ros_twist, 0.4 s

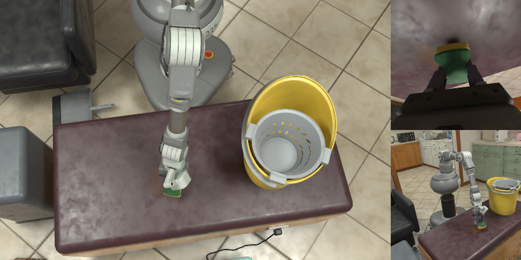R 366 -504 53, 12 -24 -96, 90 44 0, 47. Camera 585 -679 1368, -20 27 -94, 80 60 0

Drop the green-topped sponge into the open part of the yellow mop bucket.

twist: {linear: {x: -0.003, y: 0.000, z: 0.007}, angular: {x: 0.02, y: 0.01, z: 0.01}}
gripper: {position: 0.045}
